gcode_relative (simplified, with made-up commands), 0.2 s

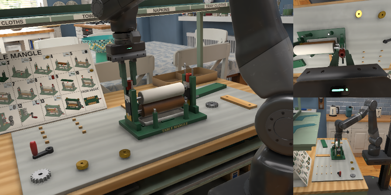R 512 140 961, 0 0 -100, 0 100 0, 20. Base. Camera -240 480 1184, 84 -44 -32, -49 -87 -7

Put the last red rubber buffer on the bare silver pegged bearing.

G91 G1 X-0.6 Y0.3 Z-1.3 A0.0 B0.0 C0.0 S14.5
